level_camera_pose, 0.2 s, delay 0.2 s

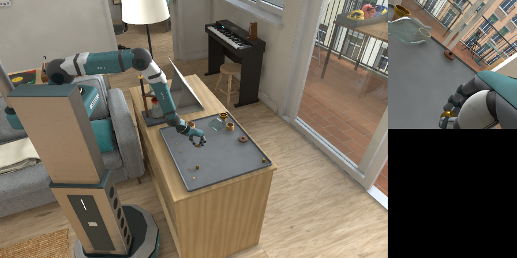R -15 1010 1151, 5 100 1, 99 -5 13, 9, tips 16 36 124, 21 60 125, 4 59 125. Base. Camera 1094, -2 62 79, 100 4 0
R496753538505600501599495513009t500500500i500500500m500500500 B500500500

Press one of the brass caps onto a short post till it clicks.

R493733543505600501598495517000t500516494i500488495m501495498
